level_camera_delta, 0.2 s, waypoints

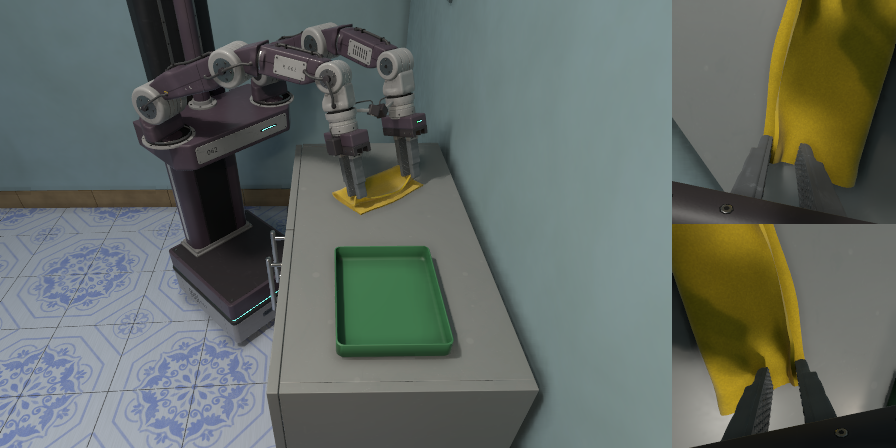R 48 582 859, 20 94 -29, 54 -35 -76, 26. L 187 589 958, 19 94 -28, -54 34 77, 26. Camera 1421, 0 62 78, 100 0 0

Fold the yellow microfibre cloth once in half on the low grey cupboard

R511497485501500501500 L511497484501500500500
